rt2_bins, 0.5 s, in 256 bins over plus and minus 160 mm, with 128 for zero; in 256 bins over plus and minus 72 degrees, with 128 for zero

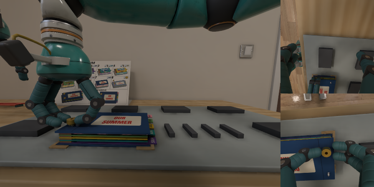R 375 143 39, 1 0 -100, 3 100 0, 19, tips 0 -19 129, 12 17 130, -12 17 131. L 416 361 144, 0 0 -100, 100 1 0, 124, tips 0 71 146, 12 -70 147, -12 -70 146. Base. Head 1 6. Camera 187 2 120, 99 2 -10, 2 -100 0

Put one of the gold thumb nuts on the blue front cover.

0 129 128 128 128 128 233 217 128 128 128 128 128 128 128 128 128 128 128 128 128 128 128 5 128 128 128 128 128 128 128 128 128 128 128 128 128 128
